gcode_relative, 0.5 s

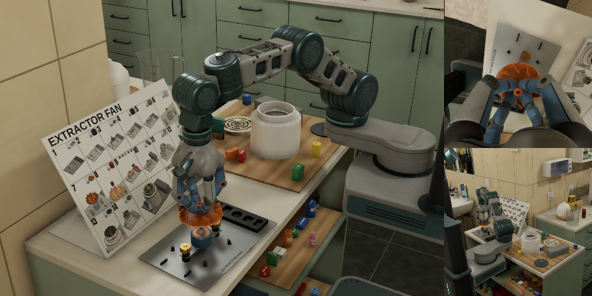R 383 467 125, 0 0 -100, 86 -51 0, 12, tips 0 -15 157, 15 0 157, 0 16 157, -15 0 157. Base. Camera -175 1287 797, 46 -75 -47, -86 -51 -1

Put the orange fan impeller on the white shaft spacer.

G91 G1 X0.2 Y-0.2 Z-3.6 A0.0 B0.0 C0.0 S0.1
